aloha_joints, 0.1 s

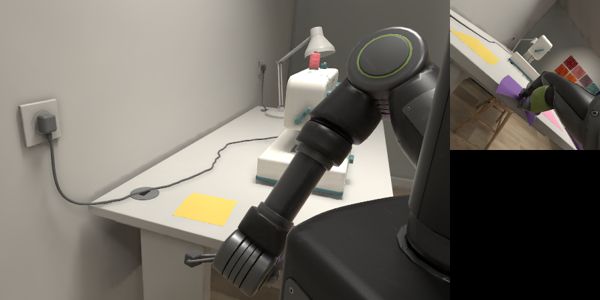R joints 128 9 39 129 66 96 -22, 435 -115 747, 36 -36 -86, 61 -61 51, 0, tips 16 39 114, 25 56 111, 7 55 115, -11 55 112, -28 61 99. Torso joints 586. Camera -41 184 1133, 87 -38 -32, -38 -92 4
[2.238, 0.161, 0.675, 2.245, 1.151, 1.673, -0.391, 0.00, 0.016, 0.039, 0.114, 0.025, 0.056, 0.111, 0.007, 0.055, 0.115, -0.011, 0.055, 0.112, -0.028, 0.061, 0.099, 0.586]

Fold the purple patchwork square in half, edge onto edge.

[2.243, 0.168, 0.678, 2.246, 1.154, 1.664, -0.401, 0.00, 0.016, 0.044, 0.114, 0.025, 0.052, 0.110, 0.007, 0.051, 0.114, -0.011, 0.051, 0.111, -0.028, 0.056, 0.098, 0.586]
